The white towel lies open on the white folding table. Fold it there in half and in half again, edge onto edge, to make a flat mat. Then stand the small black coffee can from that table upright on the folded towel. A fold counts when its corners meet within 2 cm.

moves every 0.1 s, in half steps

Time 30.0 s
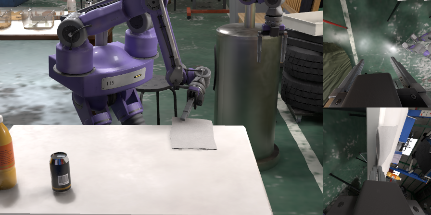C520 R522672668466540415500409458003e498569719 L610632721500600500400500502080e525530764

R500502502500500500504
R500502502500500500495
hold
hold
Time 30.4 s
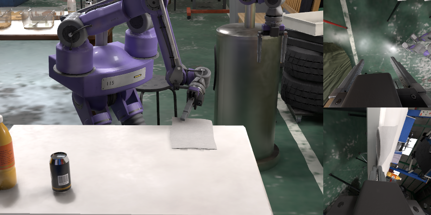C520 R521673668466539414500409458004e498569719 L610632721500600500400500502080e525530764

hold
R500500498504500500500
R501486488514500501500
R500470478524500501500
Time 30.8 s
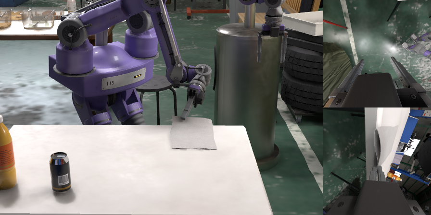C520 R522670667466545417500412453003e496566718 L610632721500600500400500502080e525530764

R497460470530500499500
R498454466534500500500
R500452466534500500500
R500452464534500500500
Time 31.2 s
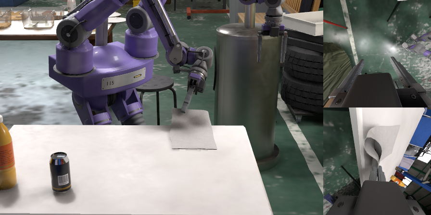C520 R521660660466564431500427432003e485549711 L610632721500600500400500502080e525530764

R500454462534498500500
R500456460534498500500
R501462456534500500500
R501470450534500500500
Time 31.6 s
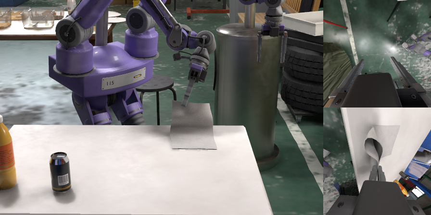C520 R521652652466578448500444417003e473538706 L610632721500600500400500502080e525530764

R500482446534500500500
R500490444534498500500
R500500442534498500500
R500508442534500502500
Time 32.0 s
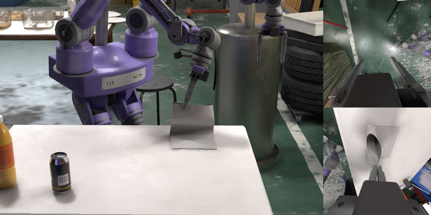C520 R521650638466590472500471404003e469538698 L610632721500600500400500502080e525530764

R500518444534500502500
R502526448534500500500
R501532454532500499500
R500534460528500499500
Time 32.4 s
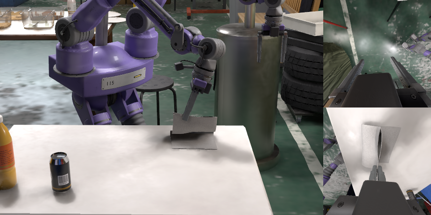C520 R522656627466594496500495400003e471548687 L610632721500600500400500502080e525530764

R500534466516500500500
R499528474
R500516486
hold
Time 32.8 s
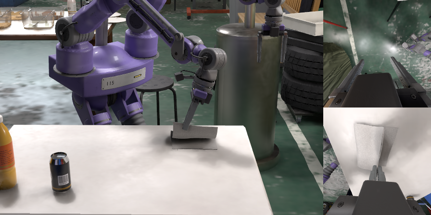C520 R521660622466594500500500400003e473555681 L610632721500600500400500502080e525530764

hold
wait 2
R500502500
R503510492500502500500
R506520485500506500500
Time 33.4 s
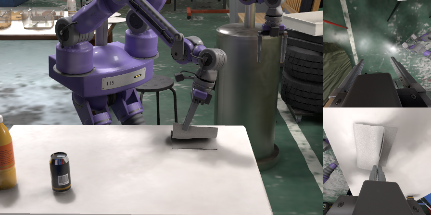C520 R522661622466594500500500400003e474556681 L610632721500600500400500502080e525530764

R506526483500508500500
R505526487500506500500
R503524492
R502522496500502500527
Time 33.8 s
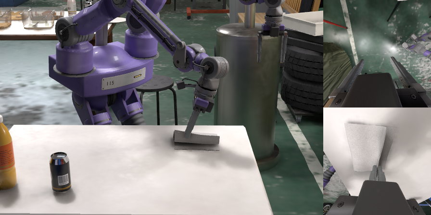C520 R523667619466594501496500400003e475562678 L610632721500600500400500502080e525530764

R502514498
hold
R500500500
hold
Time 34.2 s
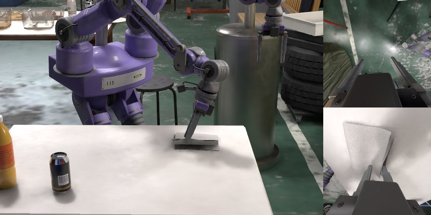C520 R523669619466594502495500400030e476563678 L610632721500600500400500502080e525530764

hold
R500500496
R498502480490500499500
R498498462480500500500
